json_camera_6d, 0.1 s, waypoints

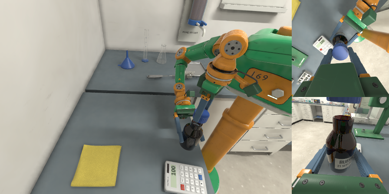R 174 158 530, 7 84 -54, -100 3 -9, 70. L 180 54 458, -5 75 66, 70 -44 56, 46. Camera 1416, 6 -75 -66
{"right": {"position": [0.174, 0.158, 0.530], "rotation": [0.056, -0.540, -0.840, -0.996, 0.033, -0.087], "gripper": 0.070}, "left": {"position": [0.180, 0.054, 0.458], "rotation": [-0.714, -0.491, 0.499, 0.698, -0.444, 0.562], "gripper": 0.046}}

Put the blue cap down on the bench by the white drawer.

{"right": {"position": [0.148, 0.147, 0.540], "rotation": [0.023, -0.543, -0.840, -0.999, -0.039, -0.003], "gripper": 0.060}, "left": {"position": [0.180, 0.058, 0.460], "rotation": [-0.703, -0.499, 0.507, 0.709, -0.435, 0.555], "gripper": 0.036}}
